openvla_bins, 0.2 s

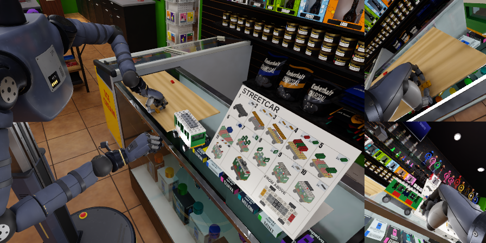R -77 88 917, 78 19 60, 45 -84 -32, 0, tips 21 44 80, 18 47 124, 6 43 74, -10 40 66, -22 39 60. L -123 -49 1223, 1 81 58, -87 30 -40, 12, tips 17 -28 106, 17 -67 108, 7 -44 75, -10 -40 66, -21 -39 59. Base. Camera 674, 0 -82 -58

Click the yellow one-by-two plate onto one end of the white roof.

128 128 128 128 128 128 0 128 128 128 128 128 128 128 128 128 128 128 128 128 128 128 128 132 131 128 128 128 33 128 128 128 128 128 128 128 128 128 128 128 128 128 128 128 128 128 128
